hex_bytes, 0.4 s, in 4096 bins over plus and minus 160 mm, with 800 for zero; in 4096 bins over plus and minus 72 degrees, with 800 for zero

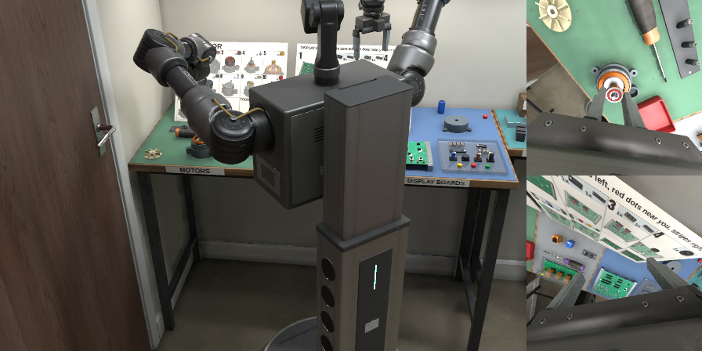R 334 679 1928, 0 100 0, 87 0 49, 110. L -247 870 1773, -1 100 0, 80 0 60, 29. Base. Camera 962, -2 51 86, 100 4 0

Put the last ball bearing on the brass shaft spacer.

8008008008008008000008077FD8A2800800800CCB800800800
